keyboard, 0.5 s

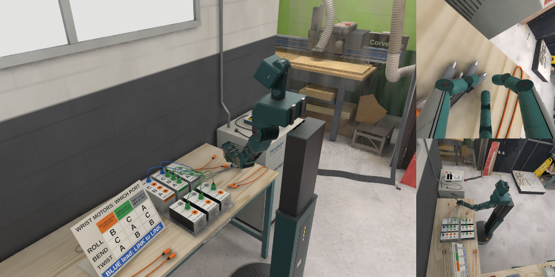R 199 1219 1853, 63 74 24, 66 -33 -67, 28, tips 0 -23 152, 19 11 152, -19 11 152. Base. Camera 1252, -1 48 88, 100 2 0

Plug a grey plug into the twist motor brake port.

> d2 s4
